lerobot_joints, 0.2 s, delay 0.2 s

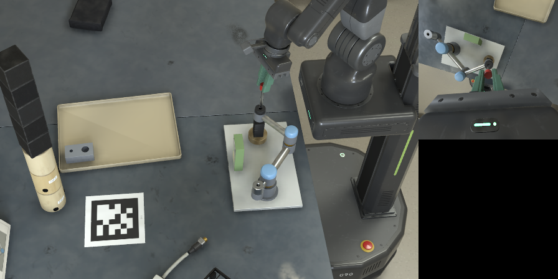R joints -33 4 125 -3 41 13, 326 87 1003, 16 7 -98, 37 -93 0, 17. Torso joints 472. Base. Camera 616 1306 2353, -7 -61 -79, -99 10 1
{"j1.pos": -33.0, "j2.pos": 4.1, "j3.pos": 124.8, "j4.pos": -2.7, "j5.pos": 41.1, "j6.pos": 13.0, "grip.pos": 15, "t1.pos": 472.0, "forward.pos": 0.0, "left.pos": 0.0, "turn_left.pos": 0.0}

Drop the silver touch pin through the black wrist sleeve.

{"j1.pos": -33.0, "j2.pos": 7.9, "j3.pos": 127.2, "j4.pos": -3.1, "j5.pos": 34.9, "j6.pos": 13.5, "grip.pos": 0, "t1.pos": 472.0, "forward.pos": 0.1, "left.pos": 0.1, "turn_left.pos": 0.0}
